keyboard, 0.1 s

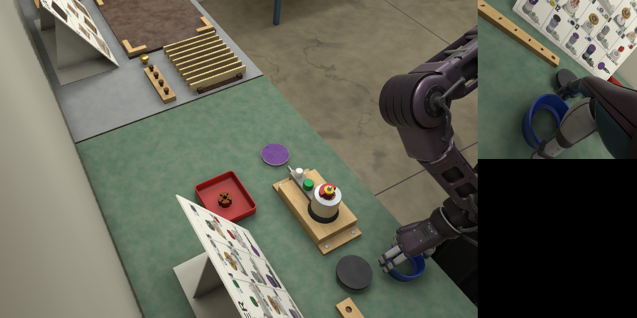R 363 825 381, 0 100 0, -97 0 -25, 81, tips 12 -11 103, 20 89 104, 5 89 106, -8 34 56, -18 33 50. Base. Camera 861, 0 78 63, 100 0 0

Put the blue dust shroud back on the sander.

-
